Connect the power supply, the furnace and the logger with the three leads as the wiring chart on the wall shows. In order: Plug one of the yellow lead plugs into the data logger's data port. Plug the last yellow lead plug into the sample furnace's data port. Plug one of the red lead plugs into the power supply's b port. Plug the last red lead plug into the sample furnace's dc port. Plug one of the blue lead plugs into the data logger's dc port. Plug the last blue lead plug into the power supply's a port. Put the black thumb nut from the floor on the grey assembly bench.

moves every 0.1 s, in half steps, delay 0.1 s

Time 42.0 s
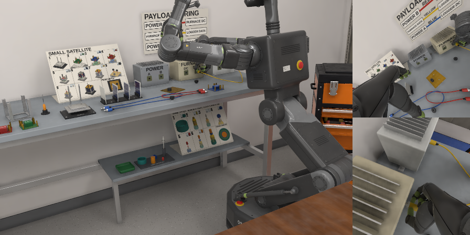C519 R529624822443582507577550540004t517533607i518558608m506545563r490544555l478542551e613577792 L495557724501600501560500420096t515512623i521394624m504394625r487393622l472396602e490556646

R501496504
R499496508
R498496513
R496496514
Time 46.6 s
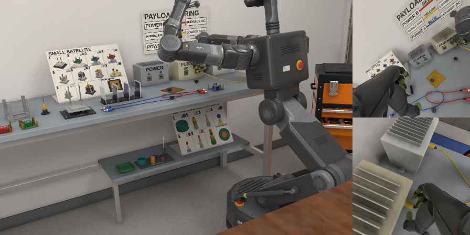C519 R530618821444583506576549542019t516523607i517571608m506543574r490540565l479539559e614575793 L495557724501600501560500420045t515495621i515412622m506456575r490459566l479461560e490556646

R567428477501446483500
R575430483503444482500
R578432487504444480500e567450527
R576432485506444482500e571436521 L504502502
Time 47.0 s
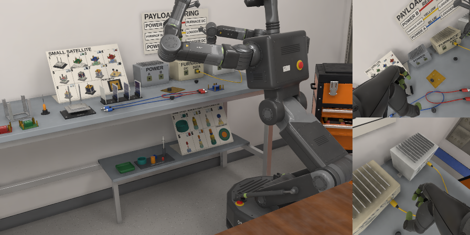C519 R544604816455588489562540568019t516523607i517570607m506543574r490540566l479539559e625568799 L496557724501600501560500420046t515495621i515412622m506456575r490459566l479461560e490556646

R578430484509442482500e574428516 L511524507503502497500
R581432484509442482500e576440512 L520552514505508493500
R579432485510442484500e573444506 L531582524508514488500
R576434485511444485500e575442499 L536600530511518485500
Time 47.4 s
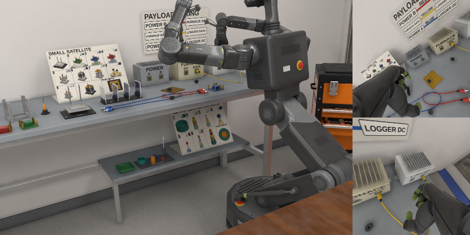C519 R559591812472594480534529589019t516523607i517570607m506543574r490540566l479539559e640555803 L498564727504600503557500418046t515495621i515412622m506456575r490459566l479461560e490559645

R577432482512444487500 L540612532511520482500
R578432481514444488500 L540612532511522482500
R578434481515444490500 L541616533510522481500
R578434481518444490500 L541618533512522480500e506536474
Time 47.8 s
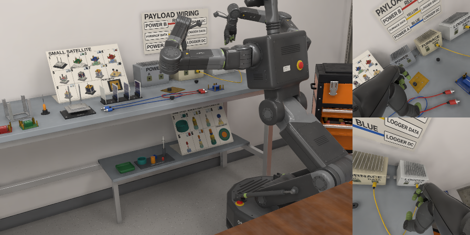C519 R575578809488598482499518598019t516523607i517570607m506543574r490540566l479539559e656546802 L506586733517598509545500411046t515495621i515412622m506456575r490459566l479461560e490568638

R579434482518444493500 L543618535509522479500
R578430484518444493500 L544616536509522479500
R576432485517444496500 L548610541507520481500
R572438486516448497500 L549594540509518482500
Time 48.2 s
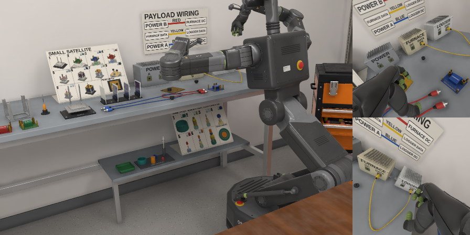C519 R591565806498600492463507593019t516523607i517570607m506543574r490540566l479539559e673544801 L515610740532594510531500405046t515495621i515412622m506456575r490459566l479461560e491576636

R562448487513458500500 L544572533505514488500
R548462488510470499500 L531550524504508492500
R526480491504484499500 L518524511
L505508503
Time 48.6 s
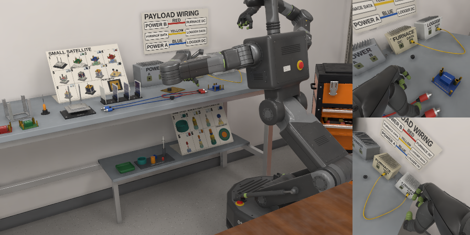C519 R602556804500600500440500580019t516523607i517570607m506543574r490540566l479539559e685545798 L523624747541591510523500403046t515495621i515412622m506456575r490459566l479461560e490583641

hold
R500498500500500500500
L502498499
R502498499
L510502499
